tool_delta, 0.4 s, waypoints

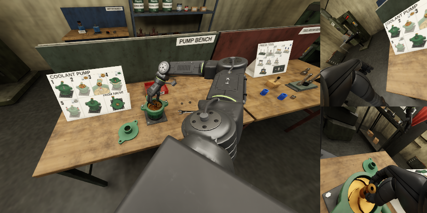R -34 463 461, 2 100 -2, -81 1 -58, 19, tips 13 22 104, 20 54 105, 5 54 105, -9 36 47, -18 35 43. L -476 294 121, 0 100 0, 83 0 -56, 81, tips 13 10 103, 18 -89 104, 3 -90 105, -11 -90 102, -24 -88 86. Base. Head -56 48. Camera 599, 0 74 67, 100 0 0

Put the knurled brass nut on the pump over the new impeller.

R500501501498501553485t502515496i499491497m500494498r500500500l501499501 L500500500 B500500500 E501500
